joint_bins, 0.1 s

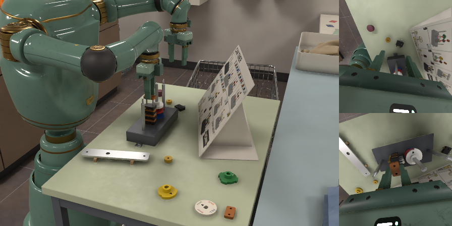R joints 96 21 -88 109 -128 112 56, 412 -37 154, -1 0 -100, 7 100 0, 24. L joints 104 50 -89 115 134 -115 -13, 443 215 201, 0 0 -100, 90 -44 0, 56. Torso joints 305. Base. Camera 814 -1149 662, -26 86 -44, 96 29 0

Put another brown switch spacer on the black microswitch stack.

128 128 128 128 128 127 128 23 128 128 128 128 128 128 128 131 128 128 128 128
